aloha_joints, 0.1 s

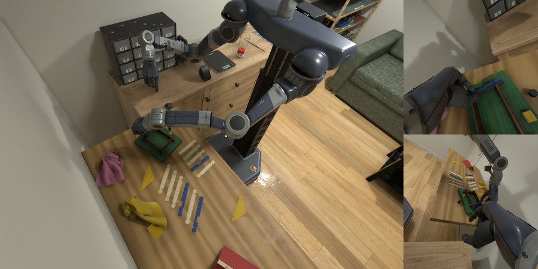R joints 62 46 -46 83 80 -100 -67, 465 -300 132, 5 15 -99, 34 93 16, 21, tips 15 22 124, 15 72 126, 6 43 74, -10 40 66, -21 39 60. L joints -5 71 -73 34 86 -51 -35, 626 -104 63, 0 0 -100, -44 90 0, 1, tips 15 -35 125, 16 -57 126, 7 -43 74, -10 -40 66, -21 -39 60. Torso joints 614. Base. Camera 777 496 904, -37 -44 -82, -83 55 8
[-0.093, 1.235, -1.273, 0.589, 1.496, -0.887, -0.607, 0.01, 0.015, -0.035, 0.125, 0.016, -0.057, 0.126, 0.007, -0.043, 0.074, -0.010, -0.040, 0.066, -0.021, -0.039, 0.060, 1.090, 0.795, -0.798, 1.442, 1.404, -1.753, -1.167, 0.22, 0.015, 0.022, 0.124, 0.015, 0.072, 0.126, 0.006, 0.043, 0.074, -0.010, 0.040, 0.066, -0.021, 0.039, 0.060, 0.614, 0.000, 0.000, 0.000]

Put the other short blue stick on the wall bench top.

[-0.094, 1.228, -1.272, 0.587, 1.494, -0.880, -0.611, 0.01, 0.015, -0.039, 0.124, 0.017, -0.051, 0.125, 0.007, -0.043, 0.074, -0.010, -0.040, 0.066, -0.021, -0.039, 0.060, 1.090, 0.795, -0.798, 1.443, 1.404, -1.753, -1.166, 0.22, 0.015, 0.022, 0.124, 0.015, 0.072, 0.126, 0.006, 0.043, 0.074, -0.010, 0.040, 0.066, -0.021, 0.039, 0.060, 0.614, 0.000, 0.000, 0.000]
